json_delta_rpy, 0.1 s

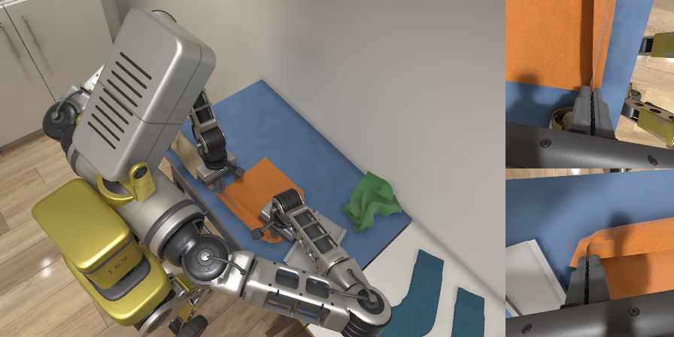R 301 -240 841, 4 0 -100, -5 100 -1, 2. L 290 -22 838, -3 -21 -98, -99 13 0, 2. Base. Camera -84 -361 1789, 45 28 -85, 67 -73 11

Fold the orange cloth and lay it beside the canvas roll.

{"right": {"grip": 0.00}, "left": {"grip": 0.05}}
